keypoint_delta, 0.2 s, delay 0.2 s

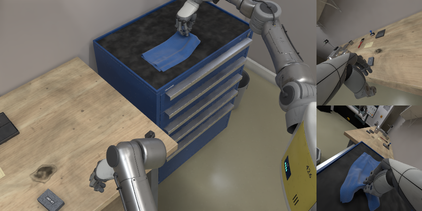R 139 944 1270, 0 100 0, -74 0 -67, 0, tips 16 38 136, 26 52 135, 7 54 136, -11 52 132. L -125 891 466, 0 100 0, 99 0 -11, 42, tips 14 -22 134, 25 -80 135, 6 -80 135, -11 -81 131. Camera 1964, 1 76 65, 100 -1 0

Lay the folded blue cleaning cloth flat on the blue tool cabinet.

R501505501504500503497500497t502517495i497492498m500494497r500500500 L500500500504500499495500500t499500500i500500500m500500500r500500500
